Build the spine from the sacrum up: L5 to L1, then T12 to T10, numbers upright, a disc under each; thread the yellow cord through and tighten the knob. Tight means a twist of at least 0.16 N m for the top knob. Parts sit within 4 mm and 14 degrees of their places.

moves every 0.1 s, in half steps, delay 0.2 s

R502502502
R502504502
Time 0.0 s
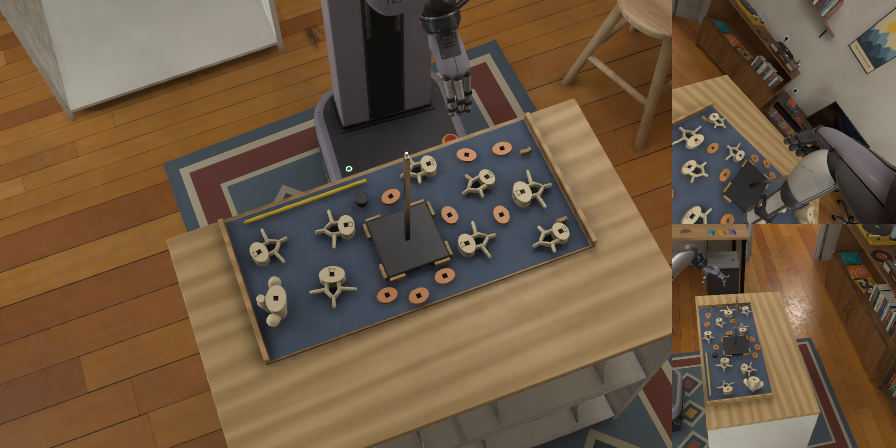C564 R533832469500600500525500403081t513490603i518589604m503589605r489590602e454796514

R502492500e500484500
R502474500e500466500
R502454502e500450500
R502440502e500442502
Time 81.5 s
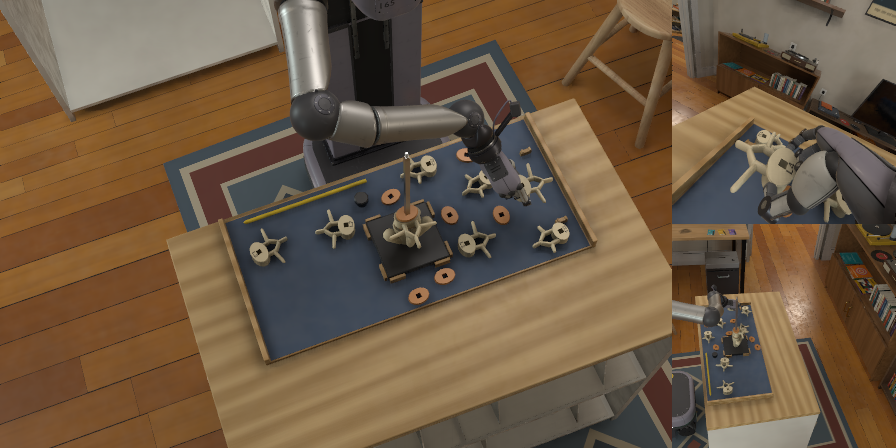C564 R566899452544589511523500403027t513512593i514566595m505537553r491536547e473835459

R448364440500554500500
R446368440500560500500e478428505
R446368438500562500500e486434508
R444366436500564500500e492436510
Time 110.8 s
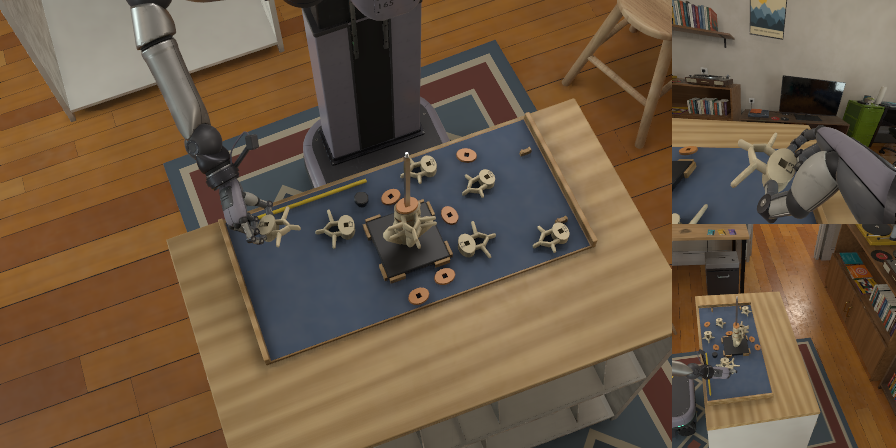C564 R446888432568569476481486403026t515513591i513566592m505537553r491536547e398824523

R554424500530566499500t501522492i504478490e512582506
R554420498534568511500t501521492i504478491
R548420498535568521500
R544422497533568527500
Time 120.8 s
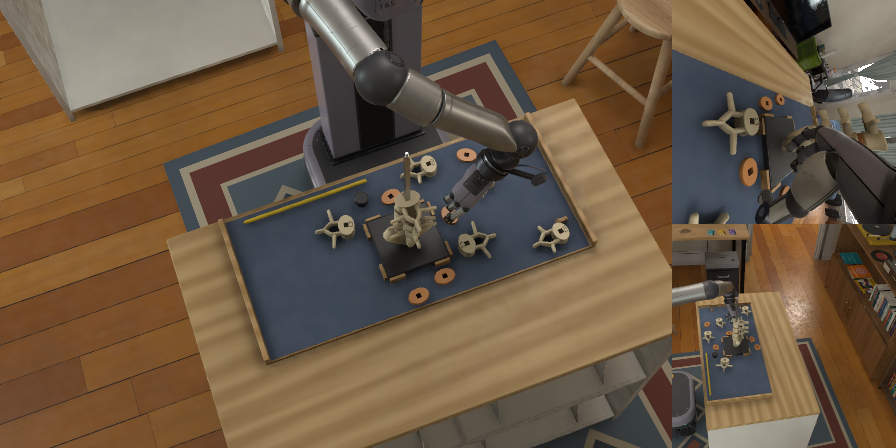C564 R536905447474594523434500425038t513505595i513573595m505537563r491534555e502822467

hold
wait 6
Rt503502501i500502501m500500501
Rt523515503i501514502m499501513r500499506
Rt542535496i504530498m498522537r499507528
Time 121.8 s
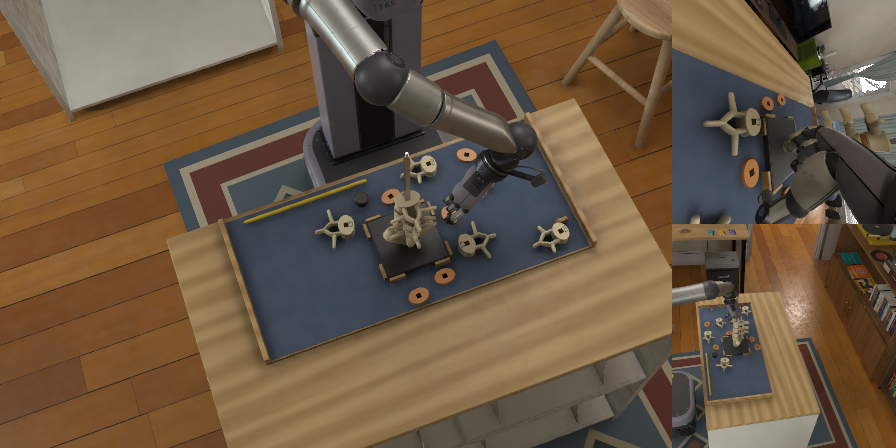C564 R536905447474594523434500425038t513505595i513573595m505537563r491534555e502822467

Rt543553482i507536491m498566537r496542545
Rt522562469i507530487m499584514r494579527
Rt496553469i506516490m500572486r495581498
Rt485533480i504509492
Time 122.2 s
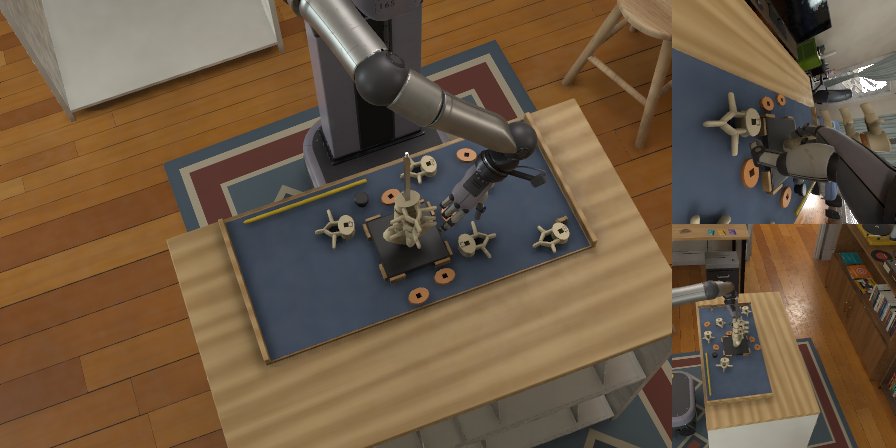C564 R536905447474594523434500425035t560543589i517607592m503575606r489553595e502822467

Rt490512494i501501500m499511490
Rt494497504i495483514m498485510r499508494
Rt493483510i492454525m498443517r500475505
Rt485471510i493432519m499415492r503439490
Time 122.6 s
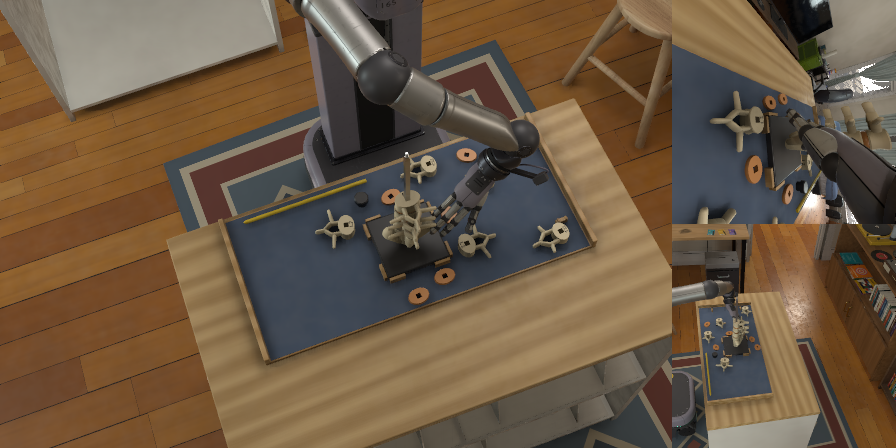C564 R538906449475594523434501425026t551585564i522618584m505627588r487604596e502822467

Rt475463502i498440507m501429463r504435466
R500506502t475467495r504456458
Ri501485497
R500506502i500496499m501499493
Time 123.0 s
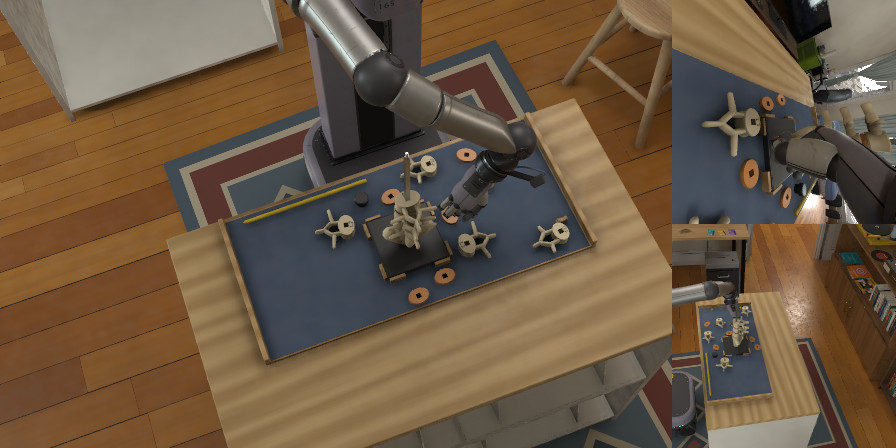C564 R536905447474594523434500425000t532554573i514550607m504540576r491539578e502822467

Ri500497499r500499495
R496518504r500500496
R488538512500498500500t499499499
R483556515
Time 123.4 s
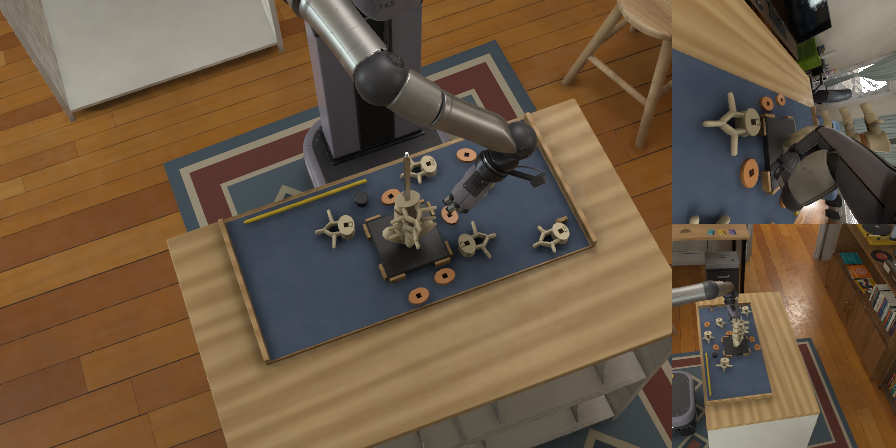C564 R536905447474594523434500425000t519538568i515541605m506537563r492533558e502822467

R483562517
R488558514
R494550510
R498540506
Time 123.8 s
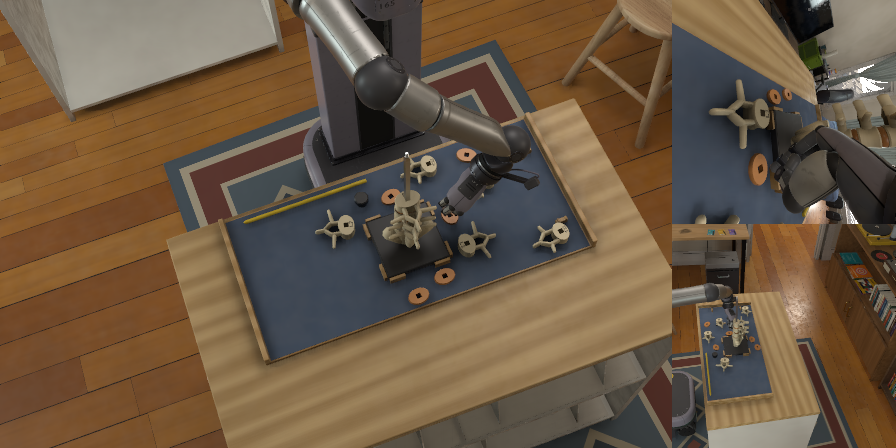C564 R534912449474594523435500424000t518537567i515540605m506537562r492533556e501825466

R500530504
R502520504498500500500
R504512506498500498500i500499500
R510508514494498494500i500499500
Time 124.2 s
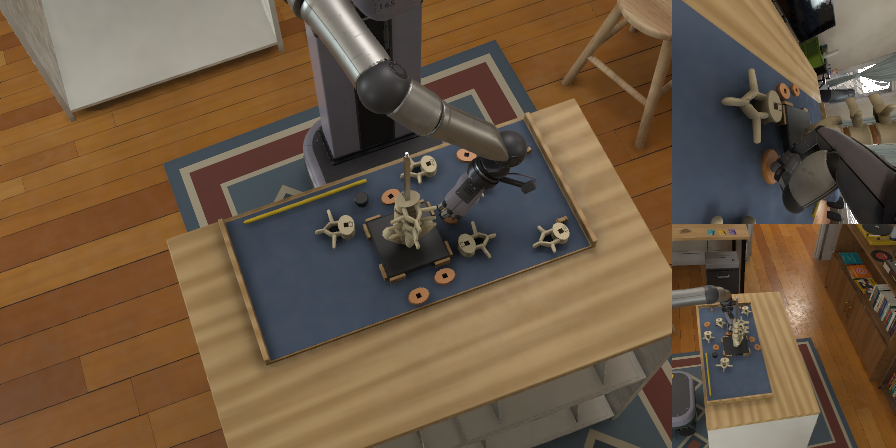C564 R534917450474594522435500424000t518537567i515540605m506537562r492533556e502829467

R517508525492496488500
R531508525489494484500i500499500
R549508518485492477500
R566508506479490471500
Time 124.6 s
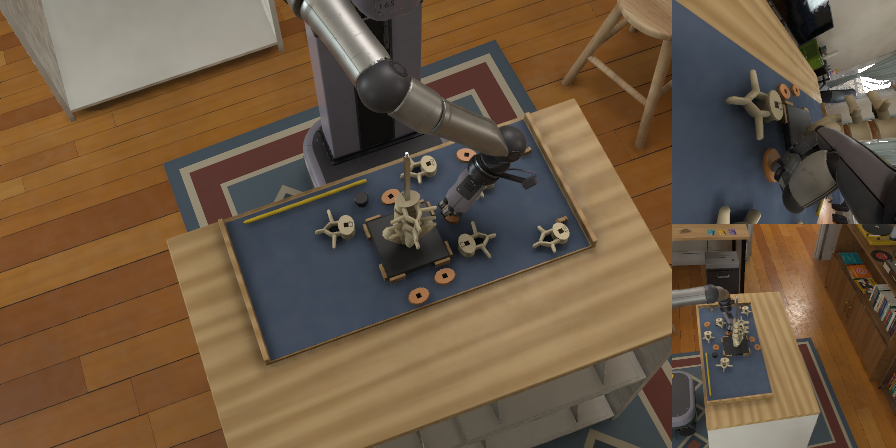C564 R535917452477595519436500423000t518537567i514541605m506537562r492533556e502828467

R578506495475488467500
R582506487473486465500
R585506485473486463500
R576506486475486467500
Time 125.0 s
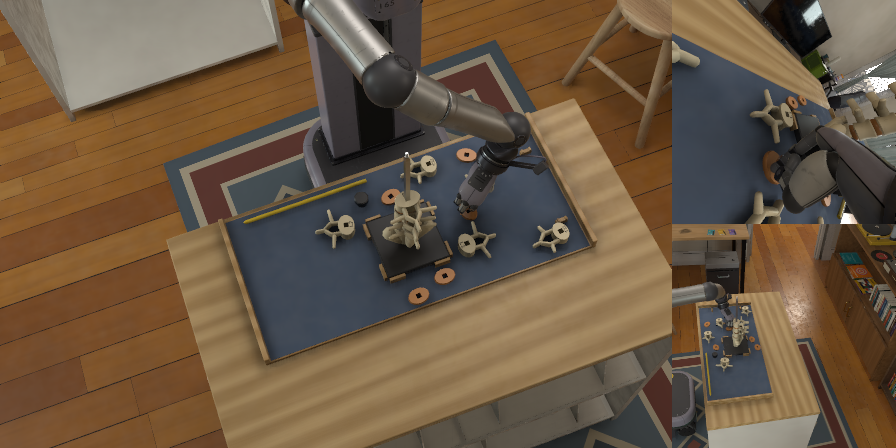C564 R545917452491599507440500420000t518537567i515540604m506537562r492533556e505827468

R562506490481490471500
R542508493487492480500
R524508497
hold
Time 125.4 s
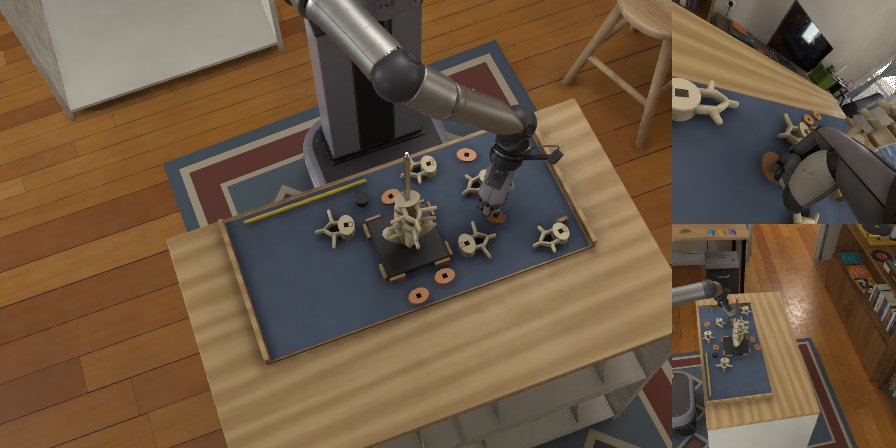C564 R557917449508600495445500416000t518537567i515539604m506537562r492533556e508827471

hold
Ri499501500
Ri499502501
hold
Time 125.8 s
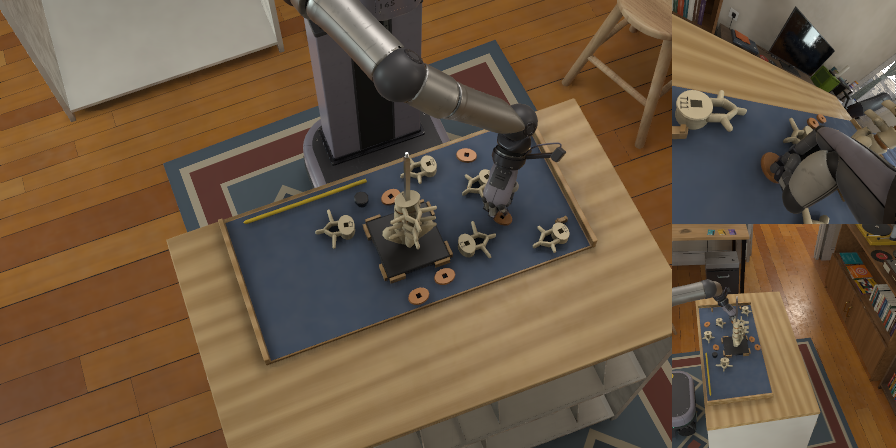C564 R559917449512599492447500416000t518537567i515539604m506537562r492533556e509827471

R500498500498504498500
R500482500494512492500
R492478502488524486500
R476490505483536479500i500499500
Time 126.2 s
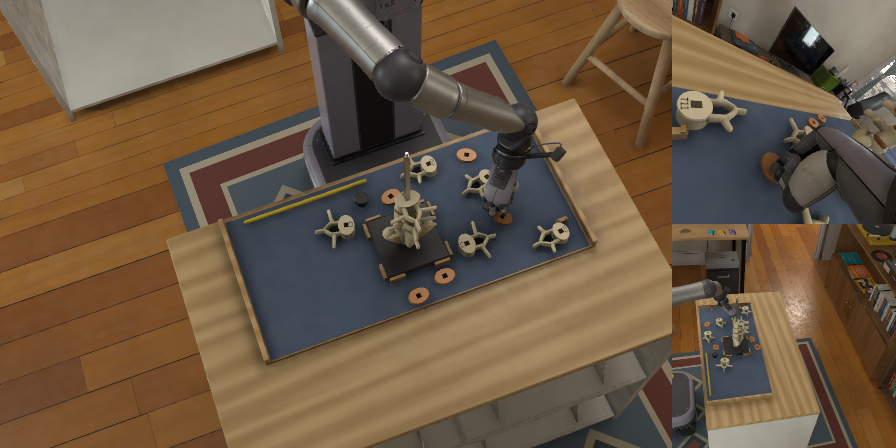C564 R560917449512599492446500416000t518537567i514541605m506537562r492533556e509827471

R469496515477542475500
R473488525475544475500
R487478532475542477500
R499478532479536481500
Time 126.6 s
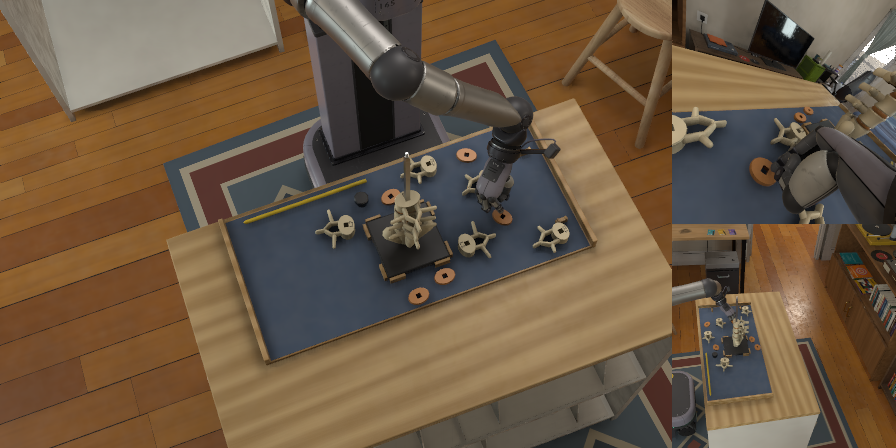C564 R557913449521596480431499428000t518537567i514540605m506537562r492533556e508825470

R507488524484526487500
R510500514490518492500
R506508506494510496500
R504512502
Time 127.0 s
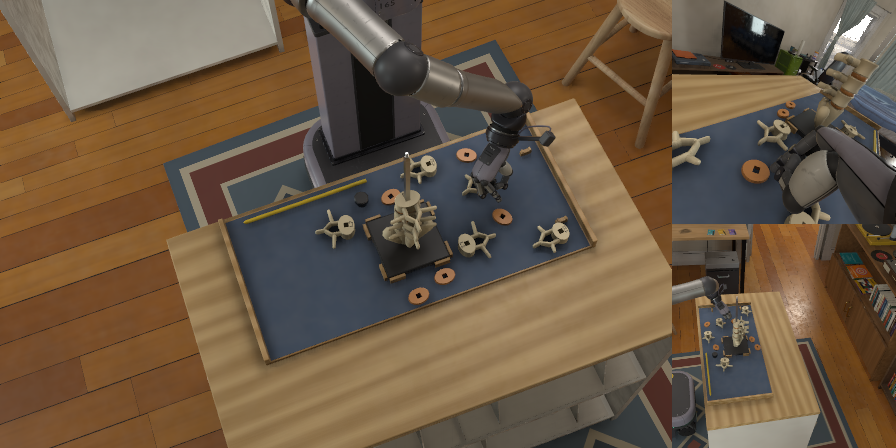C564 R556909453525590465419500442000t518537567i515540604m506537562r492533556e510823472

hold
hold
hold
R500506500i500501500
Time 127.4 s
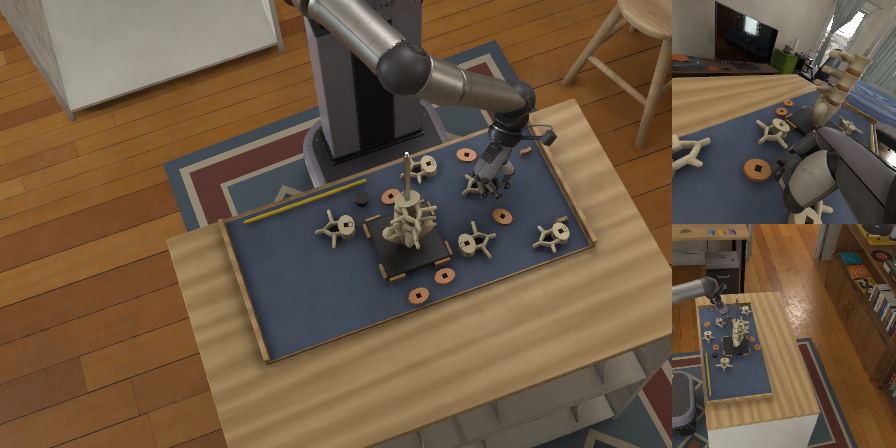C564 R557910453525589463417500444000t518537567i515540604m506537562r492533556e511824473

Rt500500507i499508502
Rt498493525i498524504
Rt496473536i497536503
Rt495457529i499542498
Rt497461514i500530496
Rt499474500
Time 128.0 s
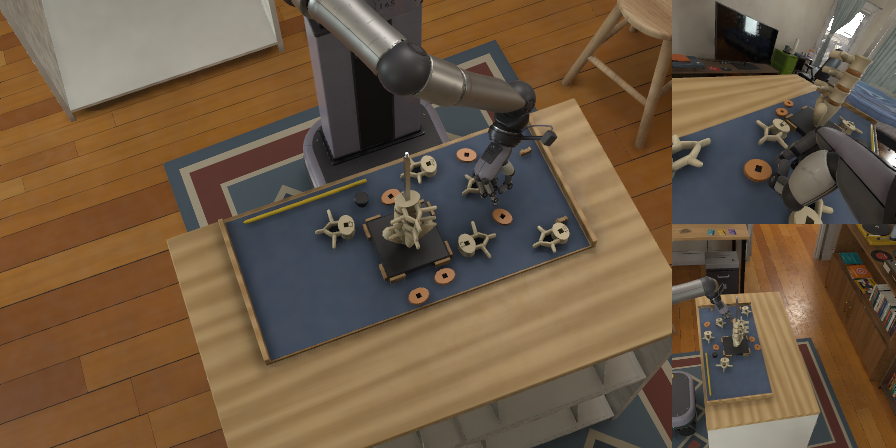C564 R557910453525589463417500444005t516531590i513559608m506537562r492533556e511825473

hold
hold
R500520494500484500500t499503501i500497501
R500534486500468500500t500509499i500491497
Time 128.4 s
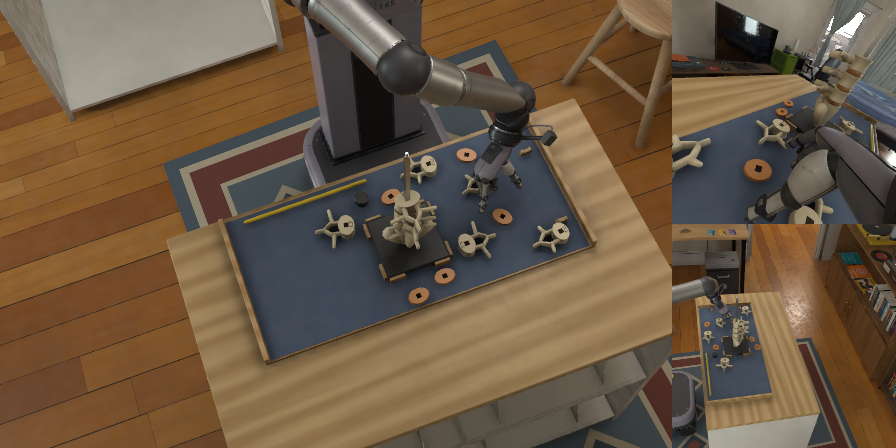C564 R557910453525589463417500444058t513492604i513587605m506537562r492533556e511824473

R501546480500458500500t500514494i500488492
R503554476500458498500t500514488i500489488
R507554478500468498500t499511488i500490489
R511552480500478500500t500508494i500494496
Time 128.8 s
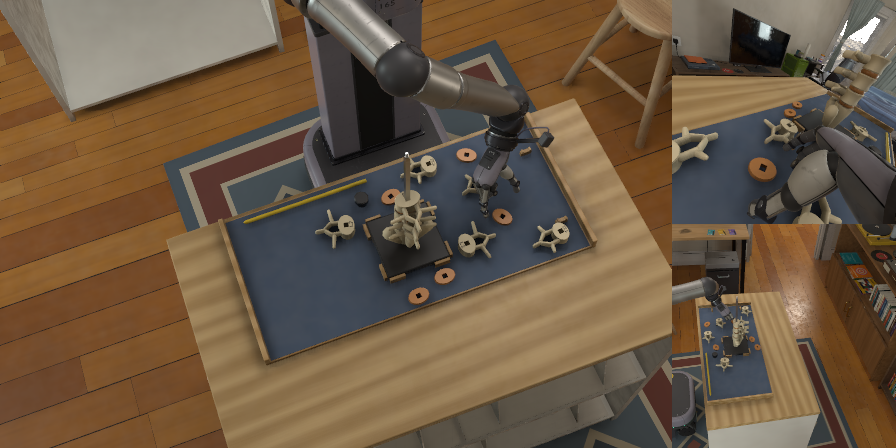C564 R557913452529589466425500434045t513499603i513577603m506537562r492533556e510825472

R512546486500488500500t500506499i501493499m500499499r500500499e496536500
R510538488t500499499i500499498m500499500r500501500e496536500
R506528492t500501498i500499498e488530496
R504520496t500501498i500500499e490528496
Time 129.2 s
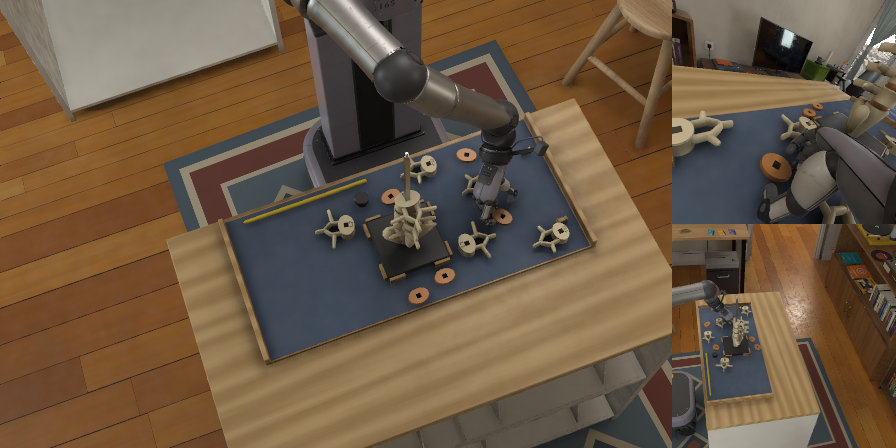C564 R559920448534589471435500424028t513511593i513567593m506537562r492533555e509829471

Ri500499500
R502516498t500506499i500495499m500500499r500500499
Rt500507499i501493498m500500497r500500497
Rt500507499
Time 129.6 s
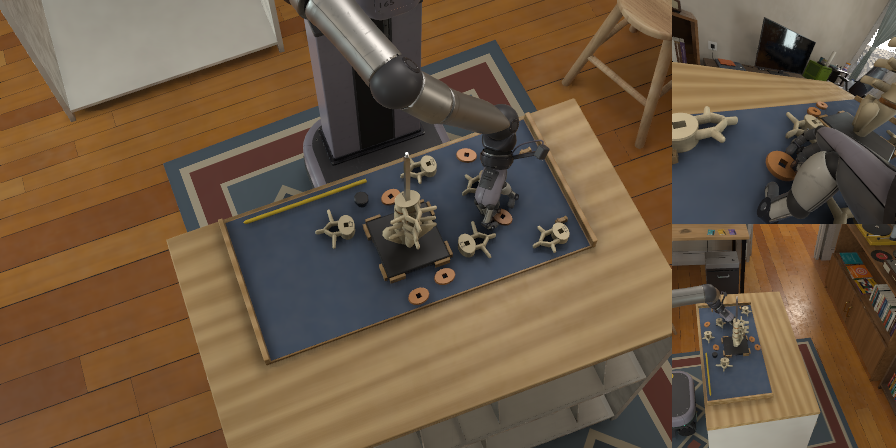C564 R560922448535589471436500423027t513512591i513566591m506536562r492534556e508833471

Ri500497500m500500497
Rt500498501i499505502m500500502r500499502
hold
R498512496t499502501i500497501
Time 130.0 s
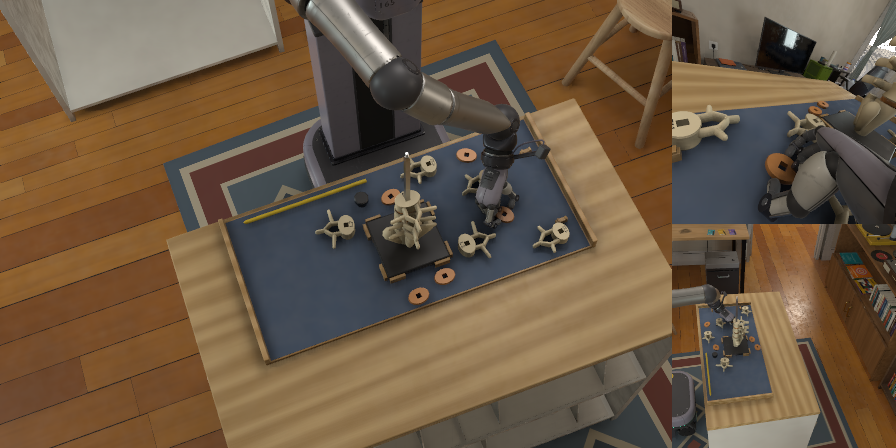C564 R560922448535589471436500423020t514516590i514560590m506536559r492534553e507833471

R498512496t500510501
R498512494
Rt500505500i501496500
R498510496t499502499i501496499
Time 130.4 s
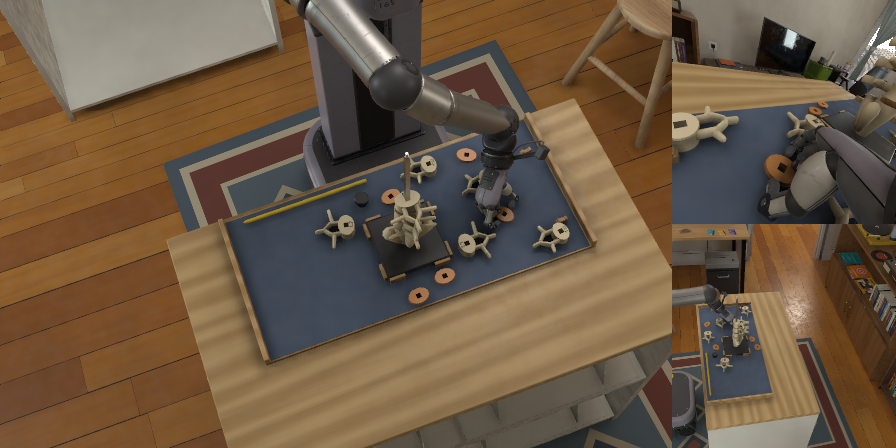C564 R560922447535589471436500423020t514516590i514560591m506536562r492533555e507833470

Rt500511496i502488495m500500498r500501498
Rt501521492i503481490m500500497r500500497
R500504500t502523491i504480489
R502494500t502525489i503478487m500500497r500500498
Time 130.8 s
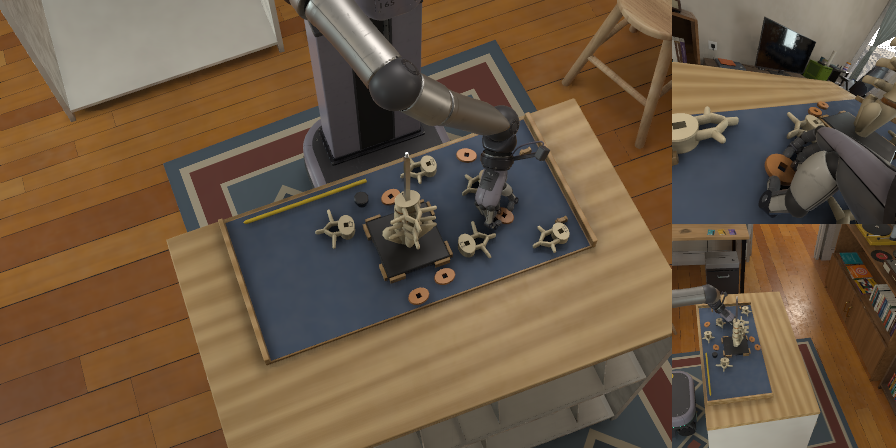C564 R560922447535589471436500423016t515518590i515557591m506536562r492534555e507833470

R498474496i500479488m500500497r500500498
R494446490t503523490i502481490r500500498
R489414476t503518492i503485493m500500497r500500498
R483388463500498500500t502513494i501489495r500500498
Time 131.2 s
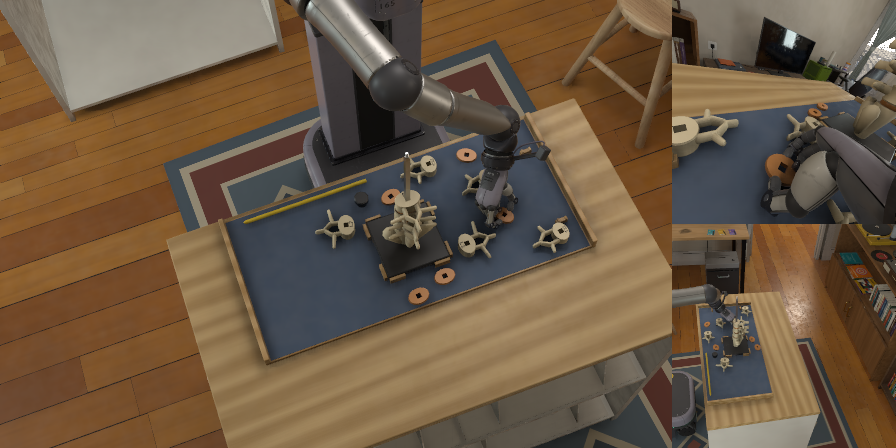C564 R560921447535589471436500423015t513519591i514556591m506536558r492534552e507832470

R478368449500492500500t502509496i499491496m500500498r500500498
R472358441500484500500i501492497m500500498r500501498
R470352437500474500500t501510496i502490496m500501498
R470352437500464500500t500508496i501492497
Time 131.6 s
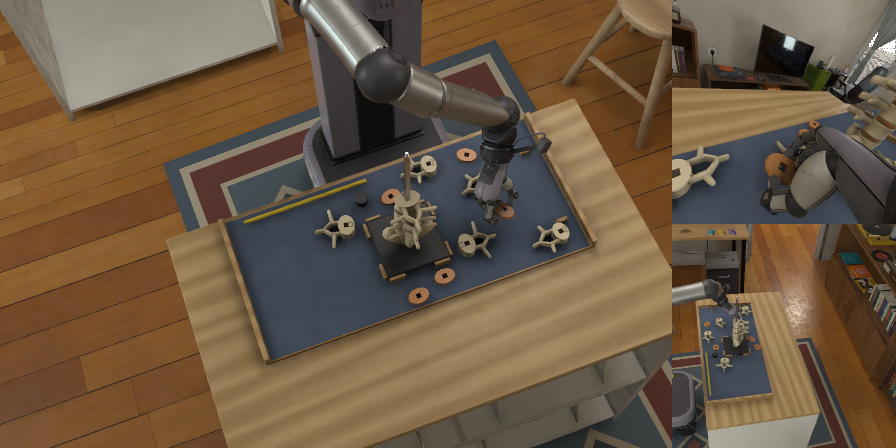C564 R558904441535589471437500423015t514519591i514557591m506536555r492534549e501819466

R468352439498458500500m500501499r500501499
R464356441498454500500
R456358443498450500500
R450358444500448500500
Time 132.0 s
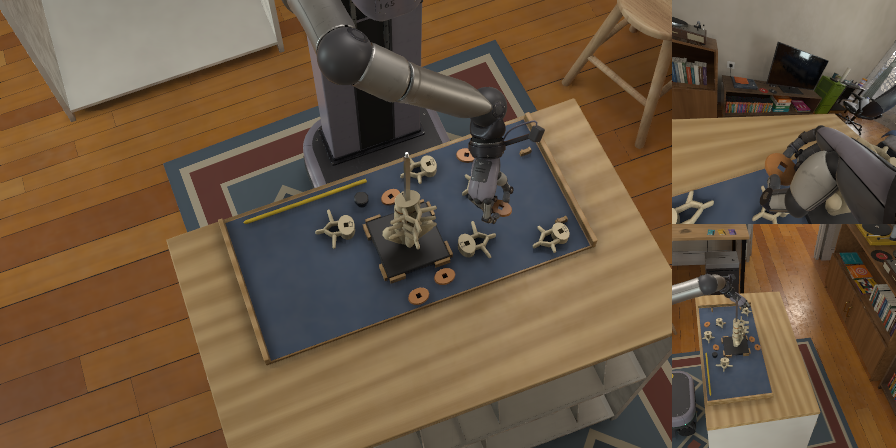C564 R553880431539589478451500413015t515519591i514557591m506537553r492535548e485801465

R446356450500446500500e363456528
R441356462500444500500
R428362484498444500500
R414374505498446500500
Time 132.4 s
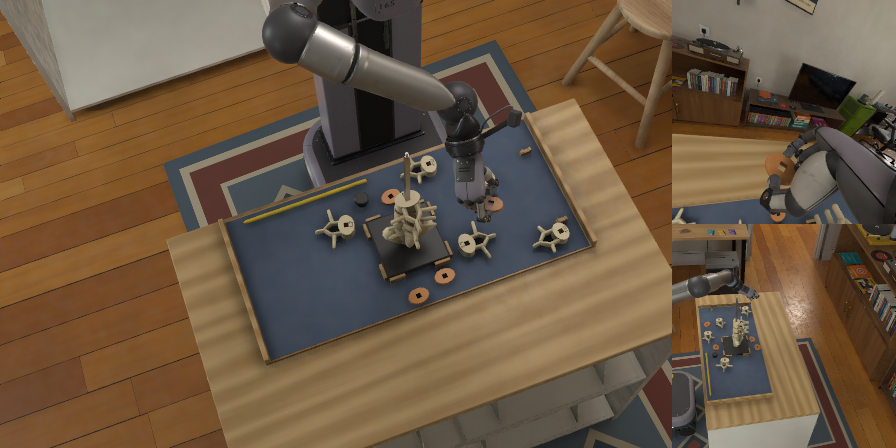C564 R546856422544589489476500403016t515519591i514557591m506538553r492536547e465789468

R389400522498448500500
R371428532498450500500t501511496i502489496r499501500
R367462536500456500500t501513495i502487495
R377490538500462500500t501515494i502486494
